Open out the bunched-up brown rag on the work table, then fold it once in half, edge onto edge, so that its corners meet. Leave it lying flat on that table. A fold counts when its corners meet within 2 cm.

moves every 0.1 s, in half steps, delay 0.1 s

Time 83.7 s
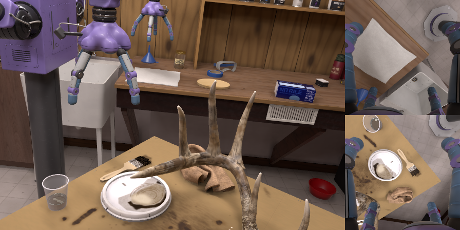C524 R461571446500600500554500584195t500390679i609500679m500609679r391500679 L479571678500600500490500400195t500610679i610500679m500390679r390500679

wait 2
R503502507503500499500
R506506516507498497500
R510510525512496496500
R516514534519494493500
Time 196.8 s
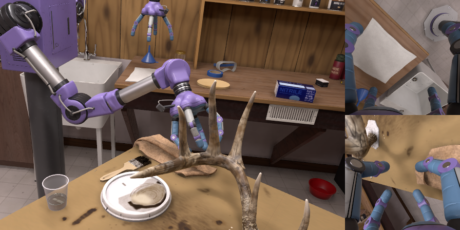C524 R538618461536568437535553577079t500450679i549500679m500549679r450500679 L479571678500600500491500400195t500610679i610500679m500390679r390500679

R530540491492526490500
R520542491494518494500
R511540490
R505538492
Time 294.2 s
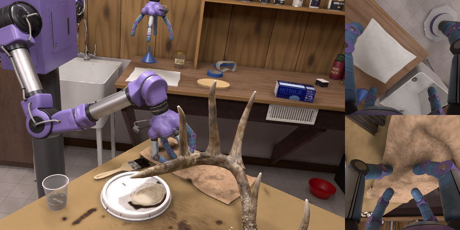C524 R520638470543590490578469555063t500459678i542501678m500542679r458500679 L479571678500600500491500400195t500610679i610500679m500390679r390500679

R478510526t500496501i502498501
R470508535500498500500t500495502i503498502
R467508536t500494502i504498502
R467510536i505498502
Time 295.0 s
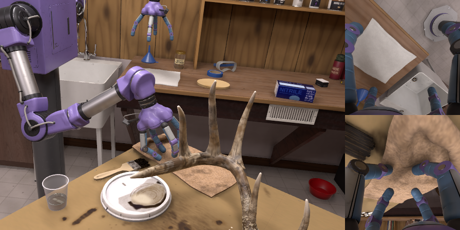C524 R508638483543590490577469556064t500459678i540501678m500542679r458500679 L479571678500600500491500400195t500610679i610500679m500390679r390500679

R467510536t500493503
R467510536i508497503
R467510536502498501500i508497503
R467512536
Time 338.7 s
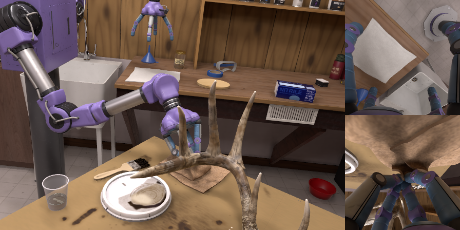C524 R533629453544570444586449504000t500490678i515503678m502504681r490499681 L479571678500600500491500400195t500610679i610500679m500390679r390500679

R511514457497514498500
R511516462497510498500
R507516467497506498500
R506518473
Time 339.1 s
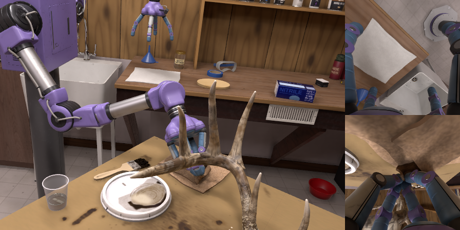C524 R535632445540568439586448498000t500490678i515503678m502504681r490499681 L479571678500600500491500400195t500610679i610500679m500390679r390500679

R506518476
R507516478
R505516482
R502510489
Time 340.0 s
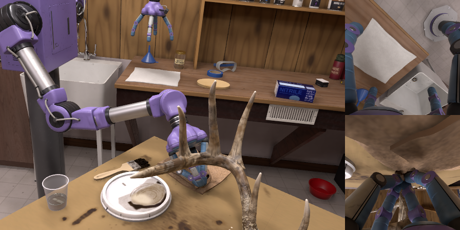C524 R536637439540568439585448498000t500490678i515503678m502504681r490499681 L479571678500600500491500400195t500610679i610500679m500390679r390500679

R490504493
hold
hold
hold
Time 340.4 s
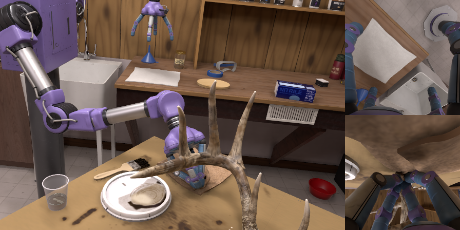C524 R534637438540568439585448498000t500490678i515503678m502504681r490499681 L479571678500600500491500400195t500610679i610500679m500390679r390500679

R500498500t500522484i468497476m498462472r536501470
Rt500503494i487497489m498487488r513501487
R501496498t500486501i511497499m498518498r486501497
R501496498t500477501i519497501m498529500r476501501
R500496500t500476503i522498503m498533501r478501501
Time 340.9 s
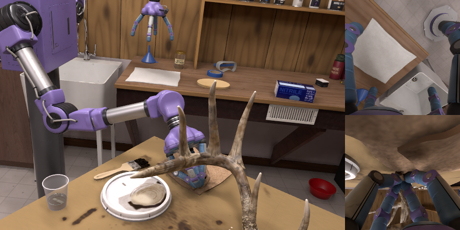C524 R534636438540568439585448498003t500484677i519501676m501507677r485499677 L479571678500600500491500400195t500610679i610500679m500390679r390500679

R499496502t500479501i520499503m499523501
R502498501i515499502m500510499
R502498501t500499500i512498502
Rt500505500
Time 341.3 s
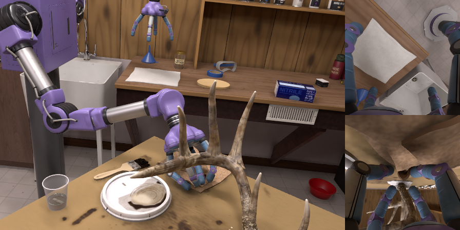C524 R534635438540568439585448498056t500459679i536501677m500535679r466500679 L479571678500600500491500400195t500610679i610500679m500390679r390500679

R500500500
Ri506498503
Ri505498503
Ri504498503
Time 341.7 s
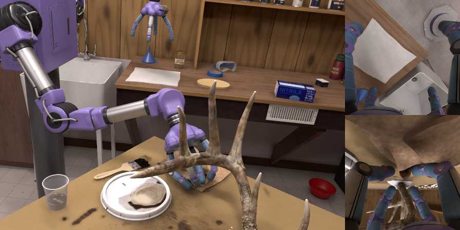C524 R534635438540568439585448498050t500465679i539500678m500535678r466500679 L479571678500600500491500400195t500610679i610500679m500390679r390500679

Ri503498502
R499500502i502498502
R497488508
R495472516i501498501
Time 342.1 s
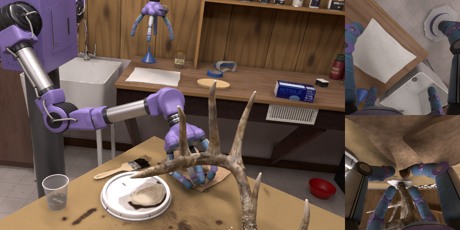C524 R534634439540568439585448498050t500465679i539499680m500535678r466500679 L479571678500600500491500400195t500610679i610500679m500390679r390500679

R485460531502492501500
R474458540505484503500i497501499
R470464543506478506500i496502498
R477472540506472509500
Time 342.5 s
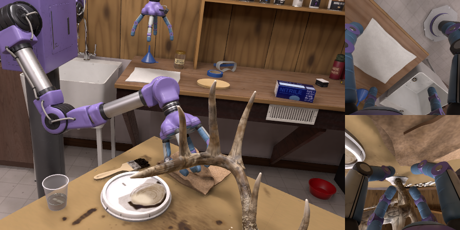C524 R530626447545570445586450506050t500465679i537499680m500535678r466500679 L479571678500600500491500400195t500610679i610500679m500390679r390500679

R489482531506470509500i497501499
R499490521508468510500
R502494518507468512500i499500500
R504494517507468512500
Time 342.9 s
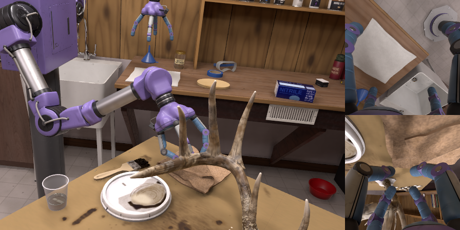C524 R529623453551576459586455524050t500465679i535500679m500535678r466500679 L480571678500600500491500400195t500610679i610500679m500390679r390500679

R502494518507468512500
R504494517507468512500
R505494518507468512500
R505494518508468510500
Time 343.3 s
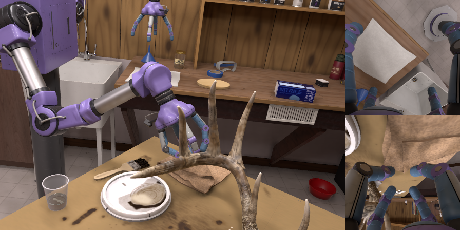C524 R529622457552581474582461542050t500465679i535500679m500535678r466500679 L479571678500600500491500400195t500610679i610500679m500390679r390500679

R504496517508468510500
R502494516508470510500
R503496514506476509500
R503496509503484507500
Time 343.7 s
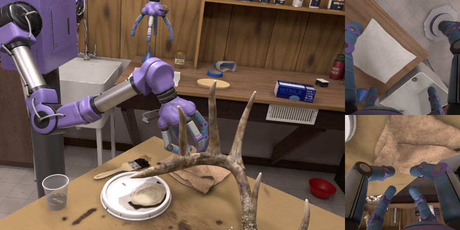C524 R530621461550586489574464557050t500465679i535500679m500535678r466500679 L480571678500600500491500400195t500610679i610500679m500390679r390500679

hold
R502500501502498501500
hold
R500500500
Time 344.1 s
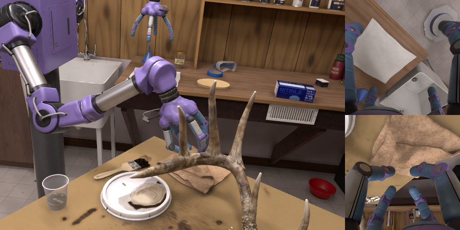C524 R530621462549587491573465559050t500465679i535500679m500535678r466500679 L479571678500600500491500400195t500610679i610500679m500390679r390500679

R500500500500498500500
R499506502499492497500
R499514502500486493500
R501518503501482491500
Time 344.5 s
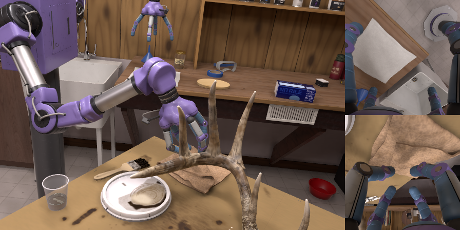C524 R530622462551586494569463563050t500465679i535500679m500535678r466500679 L479571678500600500491500400195t500610679i610500679m500390679r390500679

R501520503501480491500
R501522503499478490500
R501520503499478490500
R501520503501478491500
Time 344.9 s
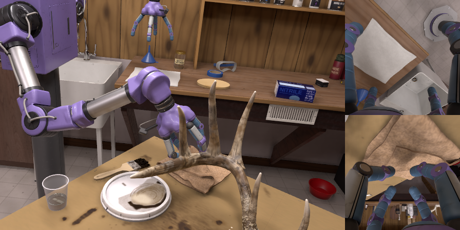C524 R531626463557582502556459573050t500465679i535500679m500535678r466500679 L479571678500600500491500400195t500610679i610500679m500390679r390500679

R501522503501478491500
R500526500500482493500
R500530500500488496500
R501532503
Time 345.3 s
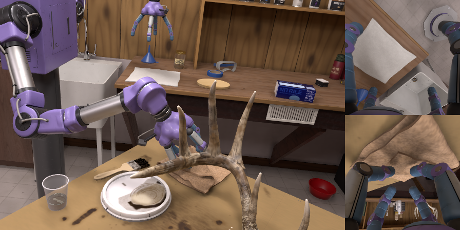C524 R531632464560579510544457579050t500465679i535500679m500535678r466500679 L479571678500600500491500400195t500610679i610500679m500390679r390500679

R500526500501498498500
R500516500
hold
hold
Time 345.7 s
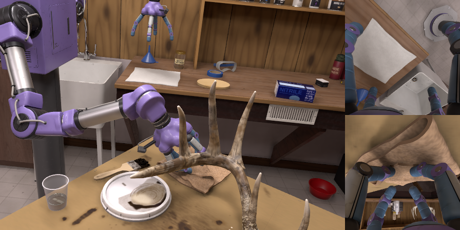C524 R531635464561579511543456579050t500466679i534500679m500535678r466500679 L479571678500600500491500400195t500610679i610500679m500390679r390500679

hold
R498504499t500504500i496500500m500496500r506500499
R497504501
R497504501t500504500i496499500m500496500
R497504501t500504500i496499500m500496500r505500500
R497504498t500504500i496499500m500496500
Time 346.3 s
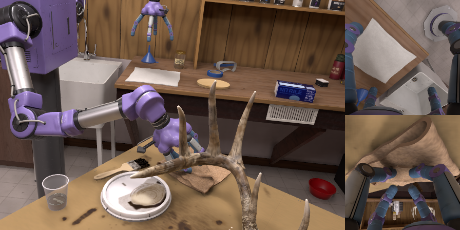C524 R531636464561579511543456579041t500470678i530501678m500531679r471500678 L479571678500600500491500400195t500610679i610500679m500390679r390500679

R497504498t500504500i496499500m500496500r504500500
R496504500t500504500i496499500m500495500r505500500
R497506501t500504500i496499500m500496500r505500500
R497506501i496499500m500495500r505500500
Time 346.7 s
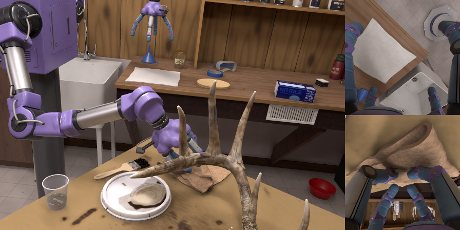C524 R530636464561579511543456579031t500476678i525501678m500527679r476500679 L479571678500600500491500400195t500610679i610500679m500390679r390500679

R497506501t500503501i496499501m500495500r505500500
R497504498t500503501i496499501m500495500r505500500
R497504498t500504501i496499501m500495500r505500500
R496506500t500505500i495498500m500495500r505500500
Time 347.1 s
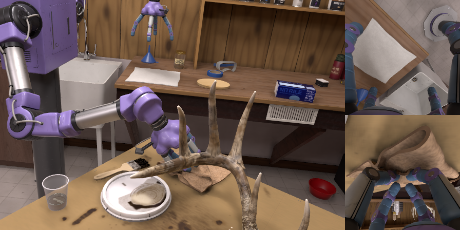C524 R529637464561579511543456579021t500480679i521502679m500521679r482500679 L479571678500600500491500400195t500610679i610500679m500390679r390500679

R497506501t500505500i494498500m500495500r505500500
R498506499t500505500i494498500m500495500r506500500
R498506499t500505500i494498500m500495500r506500500
Rt500505500i493498499m500494500r506500500
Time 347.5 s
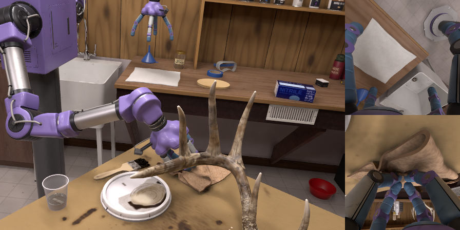C524 R528638464561579511543456579010t500486679i516502680m500516679r487500680 L479571678500600500491500400195t500610679i610500679m500390679r390500679

Rt500506500i492497499m500494500r507500500
R500504500t500507499i497497498m500494499r509500500
Rt500508499m500492499r510500499
Rt500504498m500490500
